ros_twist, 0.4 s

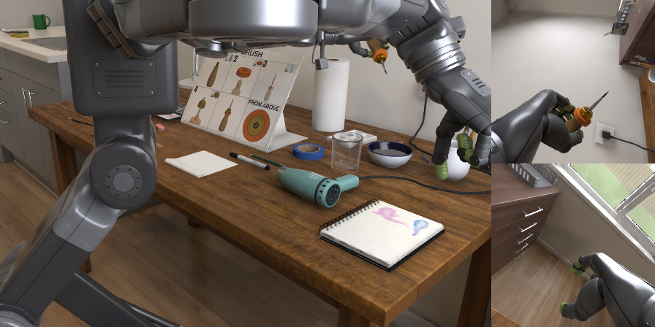R 421 -422 245, 0 0 -100, 57 -82 0, 59, tips 15 10 124, 24 84 125, 6 84 125, -10 40 66, -21 39 59. L 610 253 305, 75 41 -51, -66 50 -56, 23, tips 15 -25 124, 21 -62 125, 4 -65 125, -12 -65 121, -27 -60 109. Base. Camera 43 -890 476, 17 91 -37, 98 -18 0

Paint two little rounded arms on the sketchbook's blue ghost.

right_twist: {linear: {x: 0.000, y: -0.001, z: -0.001}, angular: {x: 0.00, y: 0.00, z: 0.00}}
right_gripper: {position: 0.060}
right_thumb: {thumb_x: 0.000, thumb_y: 0.000, thumb_z: 0.000}
right_index: {index_x: 0.000, index_y: 0.000, index_z: 0.000}
right_middle: {middle_x: 0.000, middle_y: 0.000, middle_z: 0.000}
right_ring: {ring_x: 0.000, ring_y: 0.000, ring_z: 0.000}
right_little: {little_x: 0.000, little_y: 0.000, little_z: 0.000}
left_twist: {linear: {x: 0.023, y: -0.294, z: -0.105}, angular: {x: 0.29, y: 0.17, z: -0.30}}
left_gripper: {position: 0.008}
left_thumb: {thumb_x: 0.003, thumb_y: 0.001, thumb_z: -0.001}
left_index: {index_x: 0.000, index_y: 0.000, index_z: 0.000}
left_middle: {middle_x: -0.001, middle_y: 0.002, middle_z: -0.002}
left_ring: {ring_x: 0.000, ring_y: 0.000, ring_z: 0.000}
left_little: {little_x: 0.000, little_y: 0.000, little_z: 0.000}
cmd_vel: {linear: {x: 0.000, y: 0.000}, angular: {z: 0.000}}
